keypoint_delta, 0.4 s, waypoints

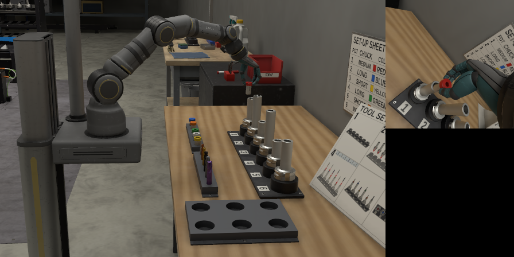R 233 386 1842, -1 100 0, 98 1 18, 21, tips 14 21 105, 21 53 105, 6 55 105. Base. Camera 616, 1 30 95, 100 -2 0

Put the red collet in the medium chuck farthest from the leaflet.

R513510501517500502489499497t501512497i499494498m500495498
